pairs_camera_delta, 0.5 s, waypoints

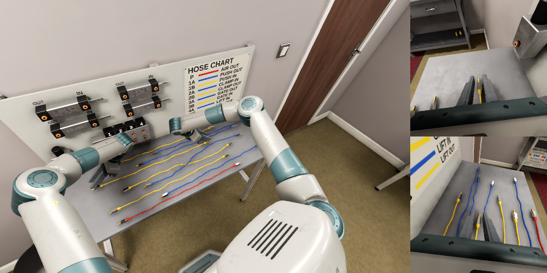R 11 2 1081, 54 19 82, 55 65 -52, 24. L -509 212 856, -64 72 26, -52 -66 53, 24. Base. Camera 868, 6 -65 -75

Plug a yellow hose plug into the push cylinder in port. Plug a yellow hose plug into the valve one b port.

R: position x=+1 y=+20 z=+17 rotation rx=-0.5 ry=+2.3 rz=+3.0 | L: position x=+5 y=+17 z=+20 rotation rx=-0.1 ry=+0.3 rz=+0.9 | base forward=+0 left=+0 turn_left=+0.0
